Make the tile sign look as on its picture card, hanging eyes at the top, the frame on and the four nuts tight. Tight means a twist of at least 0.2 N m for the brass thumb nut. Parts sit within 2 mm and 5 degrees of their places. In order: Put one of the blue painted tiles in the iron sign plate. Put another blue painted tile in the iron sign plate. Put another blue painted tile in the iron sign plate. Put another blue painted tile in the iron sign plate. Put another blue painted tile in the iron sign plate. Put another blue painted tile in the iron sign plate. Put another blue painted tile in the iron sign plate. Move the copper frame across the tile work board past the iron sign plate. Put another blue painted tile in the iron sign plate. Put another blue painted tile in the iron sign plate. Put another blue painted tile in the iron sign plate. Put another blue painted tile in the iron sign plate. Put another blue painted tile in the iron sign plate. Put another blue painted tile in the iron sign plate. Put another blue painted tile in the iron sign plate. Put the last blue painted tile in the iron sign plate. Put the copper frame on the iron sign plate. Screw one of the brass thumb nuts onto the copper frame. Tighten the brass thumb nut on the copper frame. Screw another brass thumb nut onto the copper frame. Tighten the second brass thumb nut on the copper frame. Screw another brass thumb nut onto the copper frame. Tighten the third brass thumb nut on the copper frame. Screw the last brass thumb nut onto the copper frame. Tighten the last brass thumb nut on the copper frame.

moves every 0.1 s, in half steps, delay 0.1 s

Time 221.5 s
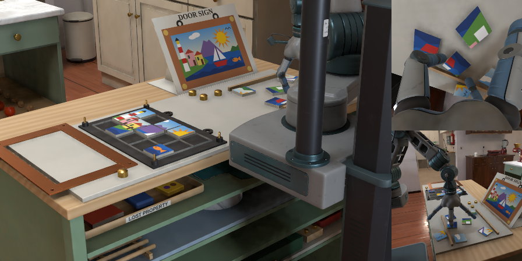C522 R575656723500600500592500538067t500457657i624500638m500543657r376500638e581541671

R497520501500498500500t500506500m500495500
R496540500t500510500
R497540501t500505500
R498528499t500505500m500495500
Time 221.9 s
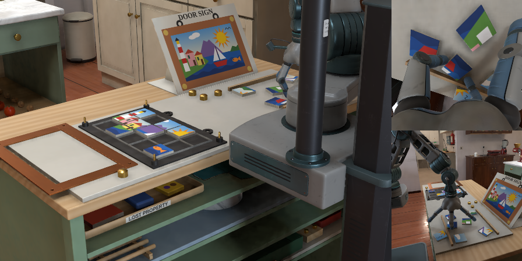C522 R574662723500600500592500539057t500464657i624500638m500539657r376500638e581543674

R500514500m500495500
hold
hold
Rt500499500m500498500
Rt500504499i498500501m500493498r501500501
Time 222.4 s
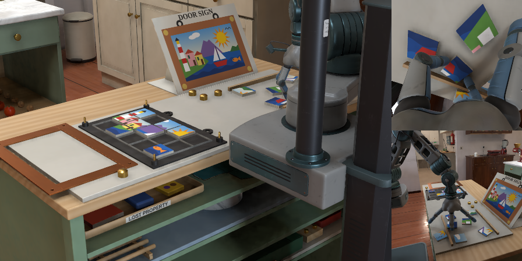C522 R574662723500600500592500539055t500464657i624500638m500538657r376500638e580544675

R500512500t500508498i494500505m500488497r504500503
R500508500t500509498i493500506m500486496r507500506
R502504501t500508498i493500505m500488497
R502502501t500507498i493500505m500491497r507500505
R503494499i493500505r507500505
